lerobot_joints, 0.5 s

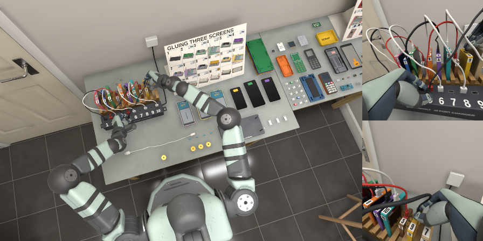R joints 104 13 60 61 22 -9 -11, 692 14 166, 0 63 -78, 100 -2 -2, 0, tips 12 32 104, 14 47 105, 6 38 52, -8 36 47. L joints 127 27 29 117 21 35 28, 563 142 114, 33 -53 -78, -85 -53 0, 5, tips 12 -27 105, 14 -50 106, 6 -38 53, -8 -36 47. Torso joints 697. Base. Camera 185 6 1253, 25 -10 -96, -28 -96 2
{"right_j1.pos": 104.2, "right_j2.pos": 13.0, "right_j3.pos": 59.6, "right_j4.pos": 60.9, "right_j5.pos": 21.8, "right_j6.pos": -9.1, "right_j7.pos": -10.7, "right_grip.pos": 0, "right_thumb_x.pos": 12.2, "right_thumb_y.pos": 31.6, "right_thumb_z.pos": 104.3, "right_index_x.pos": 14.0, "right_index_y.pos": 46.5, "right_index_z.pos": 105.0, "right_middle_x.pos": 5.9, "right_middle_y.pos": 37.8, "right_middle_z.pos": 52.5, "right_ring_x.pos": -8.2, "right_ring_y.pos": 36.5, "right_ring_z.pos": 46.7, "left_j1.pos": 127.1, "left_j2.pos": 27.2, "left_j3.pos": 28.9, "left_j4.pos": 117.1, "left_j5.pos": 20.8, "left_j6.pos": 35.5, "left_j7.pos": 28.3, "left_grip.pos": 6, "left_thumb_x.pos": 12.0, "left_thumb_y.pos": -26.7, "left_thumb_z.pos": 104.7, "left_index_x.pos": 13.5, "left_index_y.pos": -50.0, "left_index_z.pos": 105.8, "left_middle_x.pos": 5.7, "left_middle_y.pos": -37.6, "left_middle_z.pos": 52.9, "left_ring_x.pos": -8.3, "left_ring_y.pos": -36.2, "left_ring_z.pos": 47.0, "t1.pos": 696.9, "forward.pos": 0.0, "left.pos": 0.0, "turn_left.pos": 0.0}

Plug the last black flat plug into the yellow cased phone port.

{"right_j1.pos": 104.4, "right_j2.pos": 12.9, "right_j3.pos": 59.6, "right_j4.pos": 61.0, "right_j5.pos": 22.0, "right_j6.pos": -9.1, "right_j7.pos": -10.6, "right_grip.pos": 0, "right_thumb_x.pos": 11.4, "right_thumb_y.pos": 40.6, "right_thumb_z.pos": 101.2, "right_index_x.pos": 15.2, "right_index_y.pos": 37.3, "right_index_z.pos": 101.9, "right_middle_x.pos": 5.9, "right_middle_y.pos": 37.9, "right_middle_z.pos": 52.4, "right_ring_x.pos": -8.1, "right_ring_y.pos": 36.5, "right_ring_z.pos": 46.6, "left_j1.pos": 127.2, "left_j2.pos": 27.2, "left_j3.pos": 28.9, "left_j4.pos": 117.1, "left_j5.pos": 20.8, "left_j6.pos": 35.4, "left_j7.pos": 28.3, "left_grip.pos": 0, "left_thumb_x.pos": 12.9, "left_thumb_y.pos": -37.7, "left_thumb_z.pos": 101.8, "left_index_x.pos": 15.1, "left_index_y.pos": -38.6, "left_index_z.pos": 102.0, "left_middle_x.pos": 5.7, "left_middle_y.pos": -37.2, "left_middle_z.pos": 53.1, "left_ring_x.pos": -8.3, "left_ring_y.pos": -36.0, "left_ring_z.pos": 47.1, "t1.pos": 696.9, "forward.pos": 0.0, "left.pos": -0.1, "turn_left.pos": 0.0}
